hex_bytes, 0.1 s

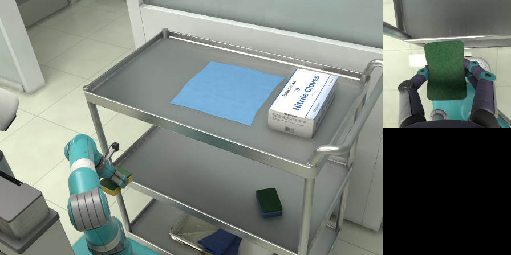R -342 1002 1001, 22 91 34, 83 0 -55, 49, tips 0 -33 122, 10 30 124, -10 30 124. Camera 1604, -6 63 78, 100 10 0

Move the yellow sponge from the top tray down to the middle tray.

879805870814821809AF58008157FA8007EC7F78007EC7F7
